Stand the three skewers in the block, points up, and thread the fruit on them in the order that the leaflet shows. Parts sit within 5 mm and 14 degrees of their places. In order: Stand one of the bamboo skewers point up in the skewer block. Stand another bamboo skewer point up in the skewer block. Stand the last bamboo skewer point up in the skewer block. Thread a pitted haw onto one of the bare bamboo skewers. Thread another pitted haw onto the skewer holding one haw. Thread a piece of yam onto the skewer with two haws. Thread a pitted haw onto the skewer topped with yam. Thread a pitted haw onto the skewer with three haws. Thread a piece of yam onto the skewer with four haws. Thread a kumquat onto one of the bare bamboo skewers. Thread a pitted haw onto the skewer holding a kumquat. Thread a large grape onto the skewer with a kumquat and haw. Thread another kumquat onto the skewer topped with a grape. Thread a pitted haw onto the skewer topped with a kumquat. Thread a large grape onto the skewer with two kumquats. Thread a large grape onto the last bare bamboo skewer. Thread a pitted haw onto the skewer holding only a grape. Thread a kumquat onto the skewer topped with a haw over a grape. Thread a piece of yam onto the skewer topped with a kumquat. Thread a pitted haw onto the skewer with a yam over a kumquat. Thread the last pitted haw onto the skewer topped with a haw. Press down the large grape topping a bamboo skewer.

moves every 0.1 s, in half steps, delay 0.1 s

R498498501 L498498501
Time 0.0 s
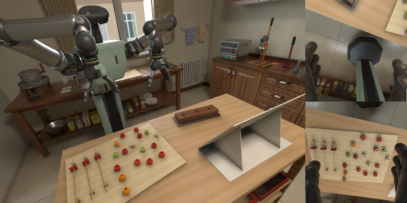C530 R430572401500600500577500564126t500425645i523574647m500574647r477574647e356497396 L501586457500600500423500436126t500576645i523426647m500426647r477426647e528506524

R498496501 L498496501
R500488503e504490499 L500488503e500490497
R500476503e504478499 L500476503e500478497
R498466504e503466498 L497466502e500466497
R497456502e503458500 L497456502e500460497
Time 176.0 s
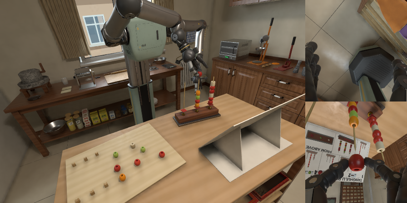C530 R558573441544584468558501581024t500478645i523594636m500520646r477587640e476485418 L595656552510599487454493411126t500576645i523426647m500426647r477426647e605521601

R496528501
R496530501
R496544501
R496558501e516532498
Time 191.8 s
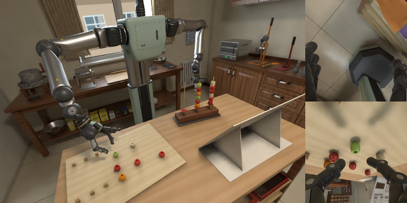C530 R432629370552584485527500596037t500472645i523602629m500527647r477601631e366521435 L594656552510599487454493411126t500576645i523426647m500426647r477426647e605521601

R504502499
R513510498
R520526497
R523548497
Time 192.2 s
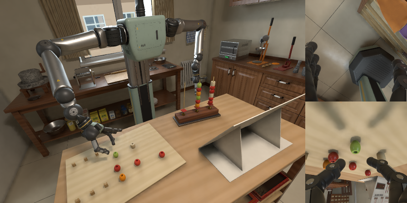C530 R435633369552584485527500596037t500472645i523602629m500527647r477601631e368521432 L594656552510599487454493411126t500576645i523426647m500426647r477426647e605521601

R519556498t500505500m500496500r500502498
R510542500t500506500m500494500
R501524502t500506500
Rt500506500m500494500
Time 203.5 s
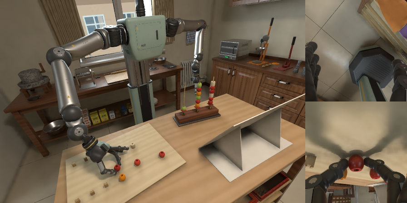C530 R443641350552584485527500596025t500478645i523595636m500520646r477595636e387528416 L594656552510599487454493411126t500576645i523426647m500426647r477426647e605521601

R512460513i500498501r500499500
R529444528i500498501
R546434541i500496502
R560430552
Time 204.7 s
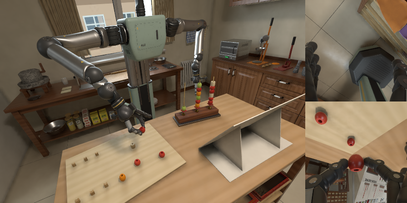C530 R478607378552584484527501596025t500478645i523586640m500520646r477588640e379517421 L594656552510599487454493411126t500576645i523426647m500426647r477426647e605521601

R577450562e538480471 Le501500502
R577450562
R576448563
R574448564
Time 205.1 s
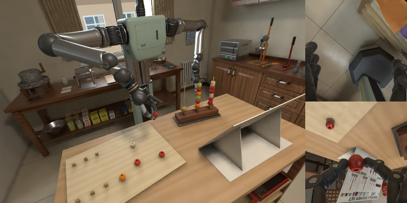C530 R495596392552584484527501596025t500478645i523586640m500520646r477588640e389513414 L594656552510599487454493411126t500576645i523426647m500426647r477426647e605521601

R572450566
R572450568e575466466
R572450568e584458469
R570452565e588460473
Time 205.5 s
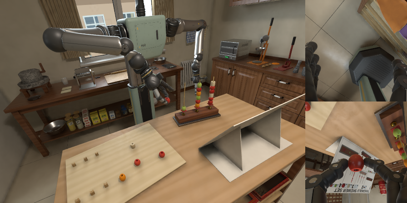C530 R514584408552584485527501596025t500478645i523586640m500520646r477588640e404505407 L594656552510599487454493411126t500576645i523426647m500426647r477426647e605521601

R568452569e591462478
R568450574e599454485
R563452573e598452493
R555458569e590458499
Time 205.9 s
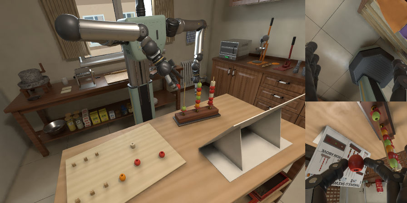C530 R527575421552584485527501596025t500478645i523586640m500520646r477588640e425496404 L594657552510599487454493411126t500576645i523426647m500426647r477426647e605521601

R542468556e574466504
R527478539
R511488522
hold
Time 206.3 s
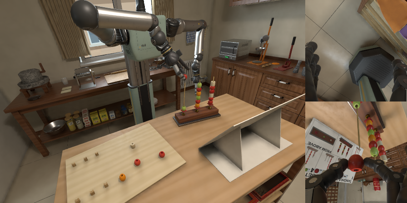C530 R536569432552584485527501596025t500478645i523586640m500520646r477588640e437490405 L595657552510599487454493411126t500576645i523426647m500426647r477426647e605521601

hold
hold
hold
R500510503
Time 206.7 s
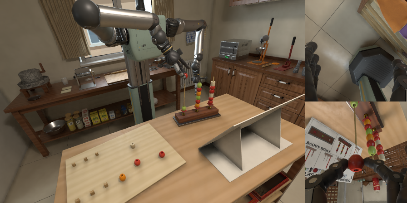C530 R536569432552584485527501596025t500478645i523586640m500520646r477588640e437490405 L594656552510599487454493411126t500576645i523426647m500426647r477426647e605521601

R501520504
R500526503
R498530501
R496532501
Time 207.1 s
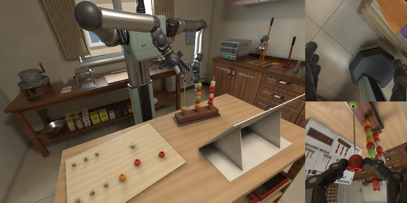C530 R536574433552584485527501596025t500478645i523586640m500520646r477588640e439494404 L595656552510599487454493411126t500576645i523426647m500426647r477426647e605521601

R494534502
R493548500
R493568500e506546491
R494582499e507552492
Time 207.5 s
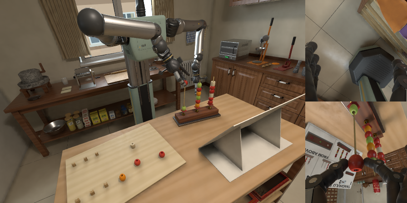C530 R536586433552584485527501596025t500478645i523586640m500520646r477588640e440501403 L595656552510599487454493411126t500576645i523426647m500426647r477426647e605521601

R496590501e505562494
R494588502e505566494
R494584502e502564499
R494574502e501554502
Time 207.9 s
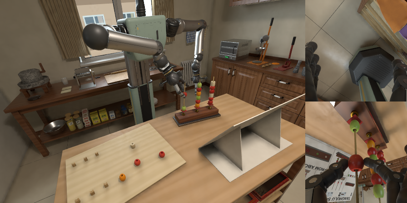C530 R536603433552584485527501596025t500478645i523586640m500520646r477588640e442515402 L595656552510599487454493411126t500576645i523426647m500426647r477426647e605521601

R496560501t500504499m500495499r500504497
R497540502t500501500m500498500r500501499
R497524502t500499500m500501500r500501500
hold
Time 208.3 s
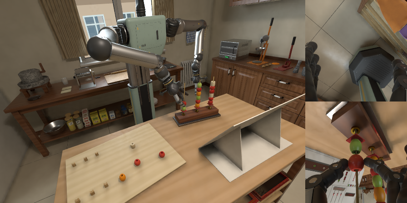C530 R535615433552584485527501596026t500477645i523586640m500521647r477587641e442522402 L594656552510599487454493411126t500576645i523426647m500426647r477426647e605521601

R497502500t500499500
Rt500499500m500501500
Rt500497500m500503500r500499501
Rt500493500i500505497m500507500r500505497
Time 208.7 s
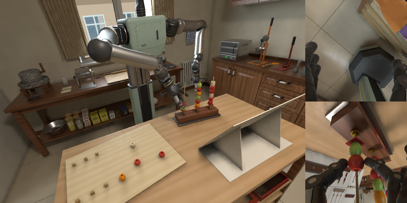C530 R535616433552584485527501596029t500476645i523586640m500523647r477589640e441523402 L595656552510599487454493411126t500576645i523426647m500426647r477426647e605521601

R496498501i500510494r500509493
R486496501i500512492r500507495
R469496499i500510493r500504497
R443496488i500507494r500504497
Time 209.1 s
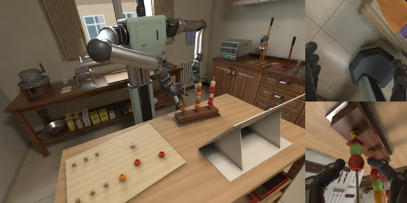C530 R532616433552584485527501596041t500470645i523598633m500529647r477595636e438522402 L595657552510599487454493411126t500576645i523426647m500426647r477426647e605521601

R425496474t500502500i500505496m500498500r500508493e410494501
R417498453t500504499i500501499m500494499r500506495e390490508
R416502436t500502500i500502498m500498500r500505495e385490517
R419506426i500502498r500504496e385494524
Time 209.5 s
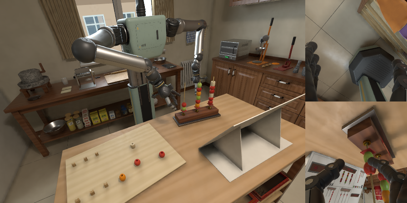C530 R516616423552584485527501596036t500472645i523600631m500526646r477600632e416521403 L594656552510599487454493411126t500576645i523426647m500426647r477426647e605521601

R424506422i500503497e397494530
R424508420r500502498e410492533
R426510418e423494534
R430510420e434500532
